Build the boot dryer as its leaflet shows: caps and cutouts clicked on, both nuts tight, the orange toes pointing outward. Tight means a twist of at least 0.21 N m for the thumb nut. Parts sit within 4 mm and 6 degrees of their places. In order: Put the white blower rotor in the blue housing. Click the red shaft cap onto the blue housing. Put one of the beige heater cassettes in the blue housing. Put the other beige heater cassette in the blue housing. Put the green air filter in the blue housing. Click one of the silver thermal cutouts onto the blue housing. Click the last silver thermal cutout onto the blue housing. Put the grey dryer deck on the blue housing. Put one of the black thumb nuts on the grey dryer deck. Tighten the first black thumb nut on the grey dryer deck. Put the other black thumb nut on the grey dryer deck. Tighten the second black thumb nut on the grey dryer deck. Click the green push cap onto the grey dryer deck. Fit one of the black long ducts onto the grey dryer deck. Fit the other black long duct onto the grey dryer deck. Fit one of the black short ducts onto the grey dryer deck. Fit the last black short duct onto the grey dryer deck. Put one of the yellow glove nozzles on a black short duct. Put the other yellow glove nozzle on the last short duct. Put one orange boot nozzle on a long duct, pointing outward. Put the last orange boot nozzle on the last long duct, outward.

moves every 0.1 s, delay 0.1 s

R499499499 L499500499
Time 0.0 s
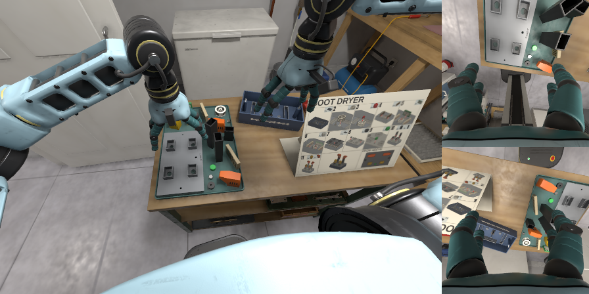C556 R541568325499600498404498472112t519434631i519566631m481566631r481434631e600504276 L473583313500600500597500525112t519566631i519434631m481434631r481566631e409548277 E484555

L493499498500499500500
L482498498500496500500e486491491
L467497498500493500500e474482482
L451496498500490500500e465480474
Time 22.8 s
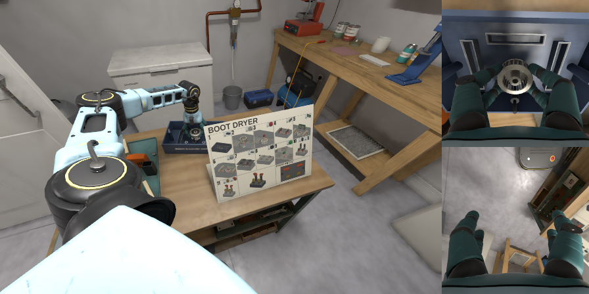C549 R604570244497600500425498567112t519434631i519566631m481566631r481434631e594507168 L470633389501600499600499498038t519527630i519473631m481473631r481526630e427560329 E542548

L500507498i501520494m501520494r501483495
L500510498i501520494m501520494r502483495
L500511498i502520494m502520494r502483495
L500511498i502520494m502520494r502483495
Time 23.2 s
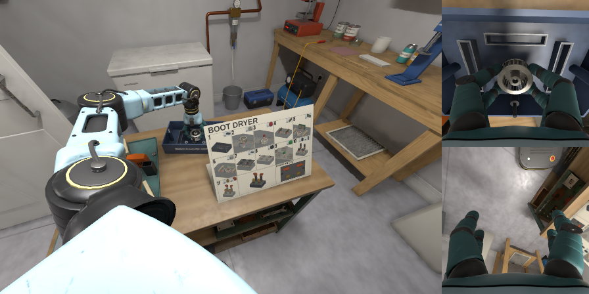C549 R604570244497600500425498567112t519434631i519566631m481566631r481434631e594507168 L470636389501600499600499498038t519527630i519473631m481473631r481526630e427561329 E542548

L500511498i502520494m502520494r502483495
L500509498i502520494m502520494r502483495
L500507498i502520494m502520494r502483495
L500505498i502520494m502520494r502483495
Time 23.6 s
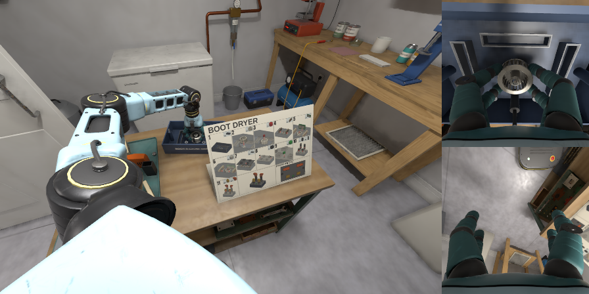C549 R604570244498600500425498567112t519434631i519566631m481566631r481434631e594507168 L470639389501600499600499498038t519527630i519473631m481473631r481526630e428562329 E542548

L500504498i502520494m502520494r502483495
Li502520494m502520494r502483495
R500500499 L500503498500501500500i502520494m502520494r502483495
Li502520494m502520494r502483495
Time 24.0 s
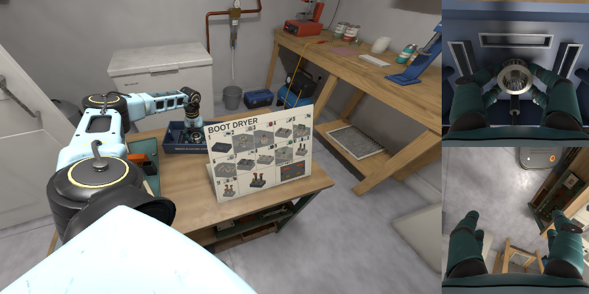C549 R604570244497600500425498567112t519434631i519566631m481566631r481434631e594507169 L470640390501600500600499498038t519527630i519473631m481473630r481526630e428562330 E542548

Li502520494m502520494r502483495
Li502520494m502520494r502483495
Li502520494m502520494r502483495
Lt499490498i501515496m501515496r501487497
L500502498t500497499i500505499m500505499r500496499
Lt500501500i500499500m500499500r500501500
L499501497t500503500i500497500m500497500r500503500
L499499497t500505500i500495500m500495500r500505500
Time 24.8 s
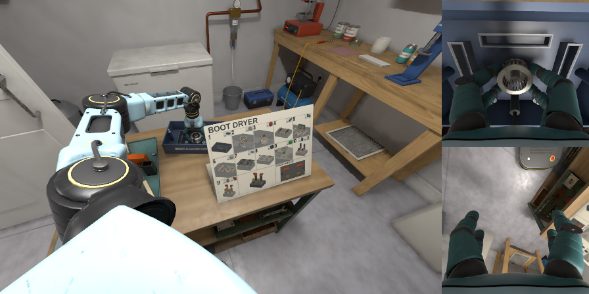C549 R604570244497600500425498567112t519434631i519566631m481566631r481434631e594507169 L470640390501600500600499498040t519528630i519471631m481472630r481527630e428562330 E542548

L499494498t500508500i500493500m500492500r500509500
L500488498i500493500
L500484499t499504501i500496501m500496501
L499482499t499501501r500502501
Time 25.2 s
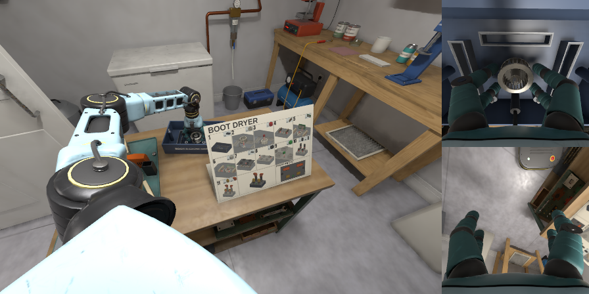C549 R604570244497600500425498567112t519434631i519566631m481566631r481434631e594507168 L470639389501600499600499497054t519535630i519465631m481466631r481534630e428562329 E542548

L498477499
L496472498t500499500
L495467497
L494466497
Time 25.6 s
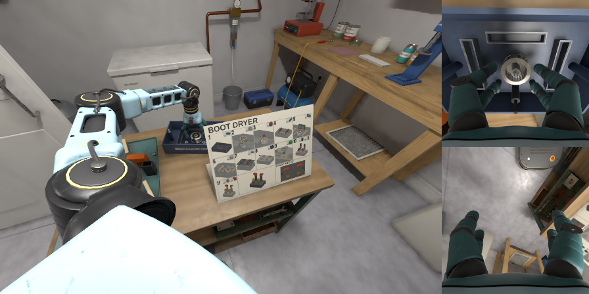C549 R604570244497600500425498567112t519434631i519566631m481566631r481434631e594507168 L469632389501600500600499497057t518537631i519463631m481464631r481536631e426560329 E542548

L496475497
L498485499
hold
L500498499
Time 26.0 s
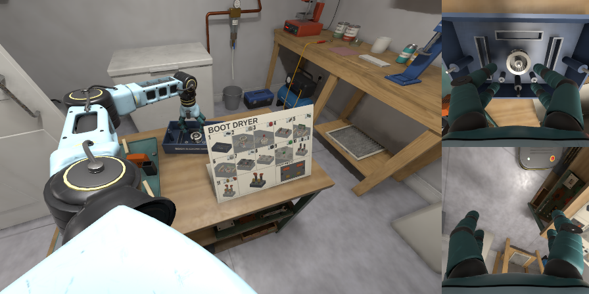C549 R604570244497600500425498567112t519434631i519566631m481566631r481434631e594507169 L468624389501600500600499497056t519536631i519463631m481464631r481536631e424557328 E542548

hold
hold
hold
Lt500505501i500496501m500495501r500505501
Lt500514502i500486502m500486502r500514502
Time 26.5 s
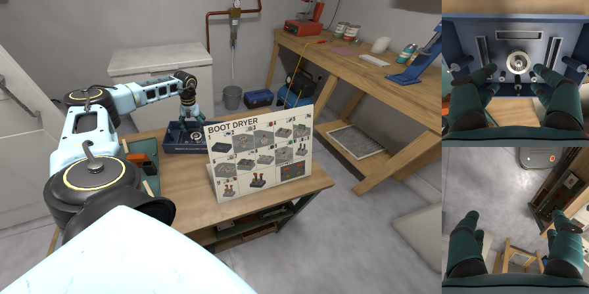C549 R604570244497600500425498567112t519434631i519566631m481566631r481434631e594507168 L468624389501600499600499497056t519536631i519463631m481464631r481536631e424557328 E542548

Lt500521502i500477501m500476501r500524501
Lt500525499i500475499m500474499r500526499
Li500481498
hold
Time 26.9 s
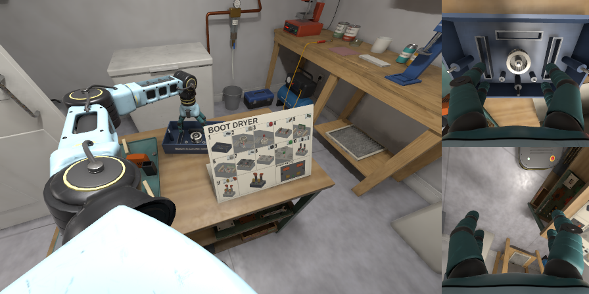C549 R604570244497600500425498567112t519434631i519566631m481566631r481434631e594507168 L468624389501600499600499497103t519560633i519441633m481441633r481559633e424557328 E542548

hold
hold
L493492498t500495500i500506500m500505500r500495500
L486485497t500488500i500512500m500511500r500489500
L476473495
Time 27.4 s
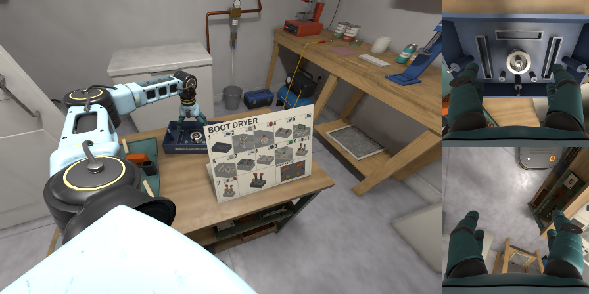C549 R604570244497600500425498567112t519434631i519566631m481566631r481434631e594507168 L468623388501600499600499497112t519565631i519435632m481435632r481565632e423557327 E542548

L468465493t500489499i500510499m500510499r500490499
L462459491t500489499i500510499m500509499r500490499
L458458490500499500500t500488500i500510500m500510500r500490500
L455461489500498500500t500487500i500511500m500511500r500489500
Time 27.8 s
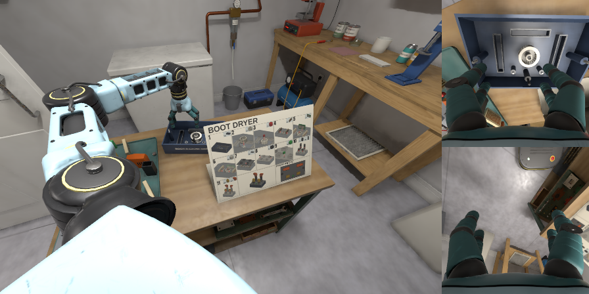C549 R604570244497600500425498567112t519434631i519566631m481566631r481434631e594507168 L461616387501600500600499497089t519552631i519447631m481447632r481553632e417554323 E542548

L453466487500497500500t500487500i500512500m500511500r500488500
L450475485499495500500t500488500i500511500m500511500r500489500
L447483483499493501500t500488500i500511500m500511500r500489500e476492472
L444490481499492501500t500495500i500512500m500511500r500488500
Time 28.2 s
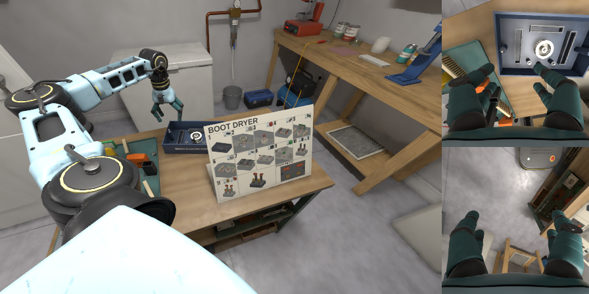C549 R604570244497600500425498567112t519434631i519566631m481566631r481434631e594507169 L445603384501600500600499500057t519534631i519461631m481460631r481539631e409550316 E542548

L443493480500491501500t500495500i500511500m500512500r500489500
L442496478500490501500i500503499m500503499r500497499
L443496477500490500500t500491499i500509498m500510498r500491498
L443497477500490500500t500498500i500504499m500504499r500495499e484494470
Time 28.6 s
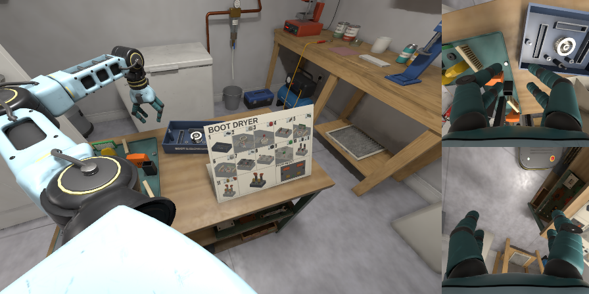C549 R604570244497600500425498567112t519434631i519566631m481566631r481434631e595507169 L428601378501600500600499510039t519527631i519472631m481471631r481528631e402547306 E542548

L443497478500490500500t500493498i500513497m500513497r500486497e486496471
L443499478500490501500t500502501i500500501m500500501r500500501e488497473
L444501477500489501500e489497474
L447506475500489501500t500504501
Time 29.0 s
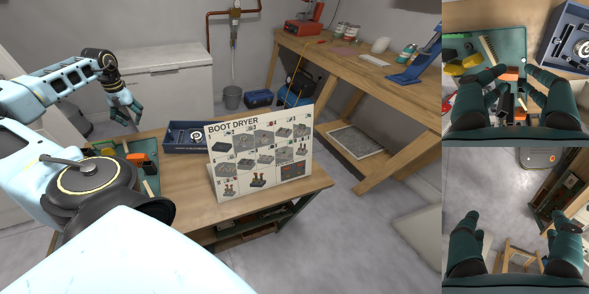C549 R604570244497600500425498567112t519434631i519566631m481566631r481434631e595507169 L410600372501600500598499520025t519521630i519480629m481480630r481519630e397545296 E542548

L450511472500488500500
L454517469499487500500r500502500
L458521468500486500500
L466519471500488501500
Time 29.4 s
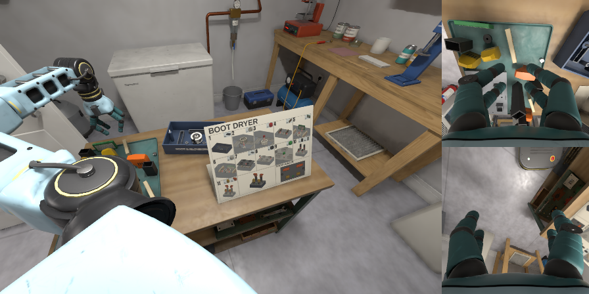C549 R604571244497600500425498566112t519434631i519566631m481566631r481434631e595507169 L394604364501600500595499533033t519525631i519476631m481475631r481524631e394545288 E542548

L475515476500491501500
L486508485e498503489
L493504492
hold
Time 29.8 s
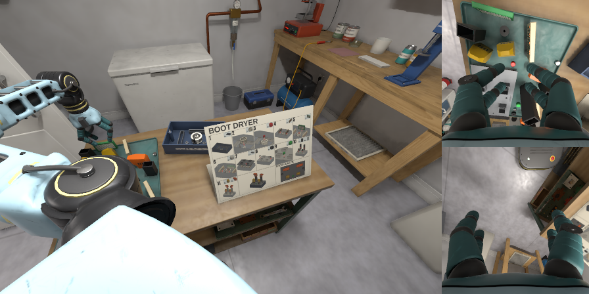C549 R604571244497600500425498567112t519434631i519566631m481566631r481434631e595507169 L385609357500600500590500543033t519525631i519476631m481475631r481525631e393545282 E542548

hold
hold
L501501497498498498500t500496500i500503500m500504500r500496500
L503503495495495496500t500496499i500506498m500507498r500494498
L504506492491492493500t500497500i500503500m500503500r500496500
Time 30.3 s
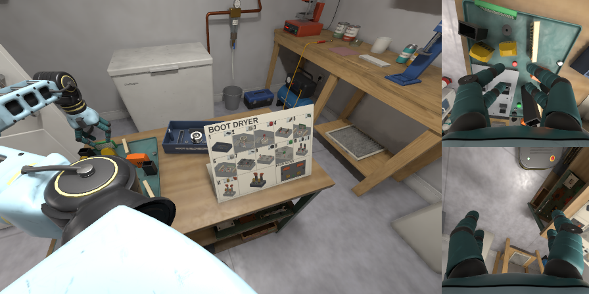C549 R604570244498600500425498567112t519434631i519566631m481566631r481434631e595507169 L384609356500600500590500544032t519525631i519476631m481476631r481525631e393544281 E542548

L505509489488489491500t500495499i500508498m500508498r500493498
L506511488486487489500t500501501i500499501m500499501r500501501
L506512486485486488500t500495499i500507498m500507498r500493498
L507513485485486488500t500501501i500497501m500497501r500502501
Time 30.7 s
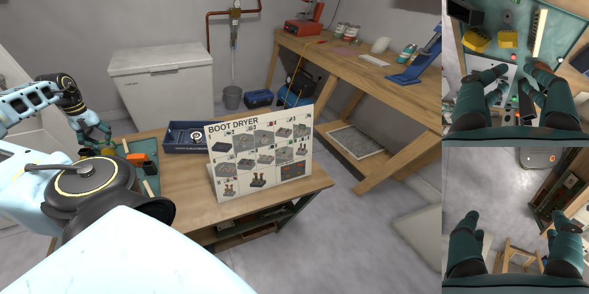C549 R604570244497600500425498567112t519434631i519566631m481566631r481434631e595507169 L385612353510599489585498553022t519520631i519482630m481482630r481519630e394545285 E542548

L507512485485486488500t500501500
L507511486485486489500
L507512487486487489500
L505519489489490492500
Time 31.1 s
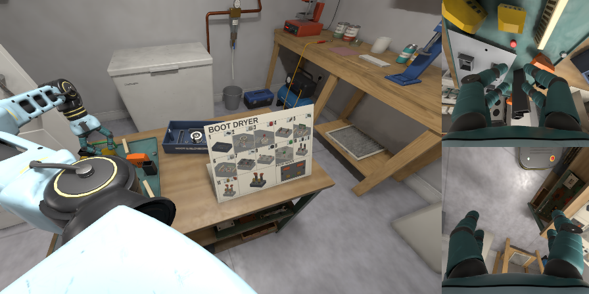C549 R604570244497600500425498567112t519434631i519566631m481566631r481434631e595507169 L388616349525594476575497566024t519521631i519480631m481480631r481520631e395548291 E542548

L504526492492493494500
L503533495
L502536497
L500532498e505512510
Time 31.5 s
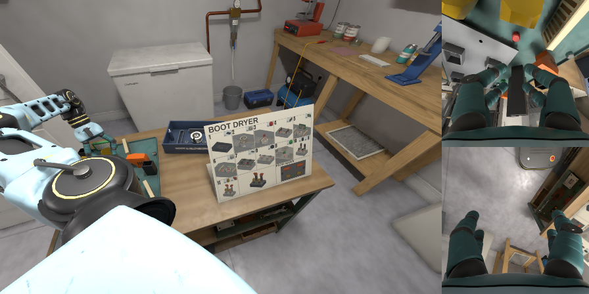C549 R604570244497600500425498567112t519434631i519566631m481566631r481434631e595507169 L390623346535588469569498573026t519521631i519479631m481479631r481520631e397551296 E542548

L499525499e504511508
L500515499
hold
hold
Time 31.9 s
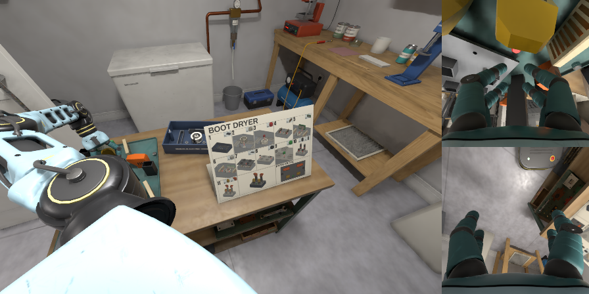C549 R605571244498600500425498566112t519434631i519566631m481566631r481434631e595507169 L390633346536588468568498573026t519521631i519479631m481479631r481520631e398555299 E542548

L500500499
hold
hold
L500505500
L499511501
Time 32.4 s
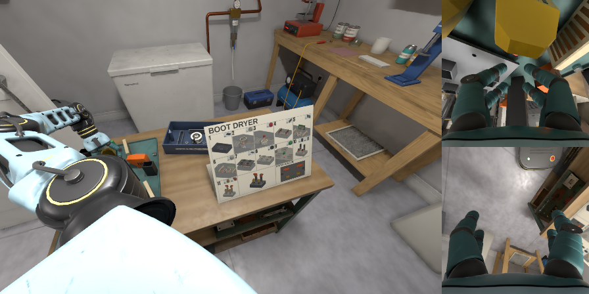C549 R604571244498600500425498567112t519434631i519566631m481566631r481434631e595507169 L389634346535588469568499573026t519521631i519479631m481479631r481520631e398556299 E542548

L500514501
L500514501
L500513500
L499513499
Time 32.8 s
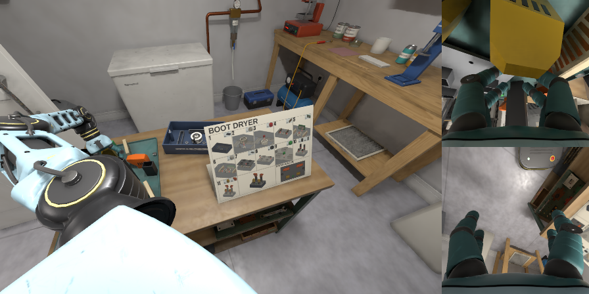C549 R604571244498600500425498567112t519434631i519566631m481566631r481434631e595507169 L389638346536588468568499573026t519521631i519479631m481479631r481520631e400557301 E542548

L499510499
L499508498
L500506499
L500505499
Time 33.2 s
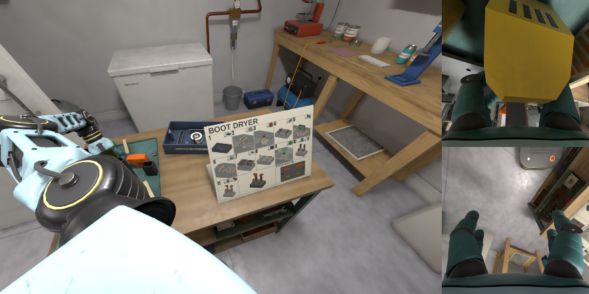C549 R604571244497600500425498567112t519434631i519566631m481566631r481434631e595507169 L389642346536588468568499573026t519521631i519479631m481479631r481520631e401558303 E542548

hold
hold
hold
hold
L501500499
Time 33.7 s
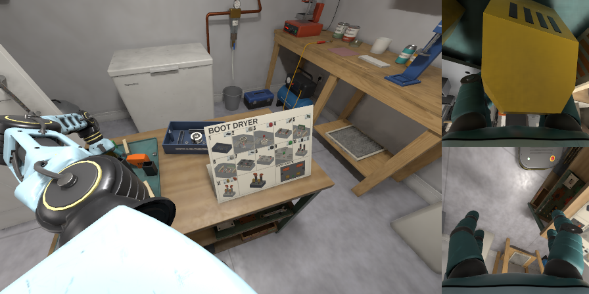C549 R604571244497600500425498567112t519434631i519566631m481566631r481434631e595507169 L389643347535588469568499573026t519521631i519479631m481479631r481520631e401559304 E542548

Lt500495500i500505500m500505500r500496500
hold
Lr500495500
Lt500495500i500505500m500505500r500496500
Lt500495500i500505500m500505500r500496500
